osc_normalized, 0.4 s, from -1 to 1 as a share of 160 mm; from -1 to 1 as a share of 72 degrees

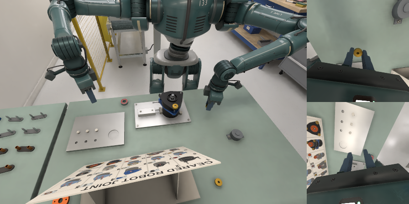R 450 -388 192, 1 0 -100, -80 -59 0, 33. L 385 130 74, 0 1 -100, 98 -19 0, 25. Base. Camera 825 -118 605, -65 -3 -76, -4 100 -1

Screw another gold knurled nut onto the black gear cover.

[0.000, 0.000, 0.000, 0.000, 0.000, 0.000, 0.39, -0.043, -0.334, 0.427, 0.002, -0.005, 0.132, 0.73, 0.000, 0.000, 0.000]
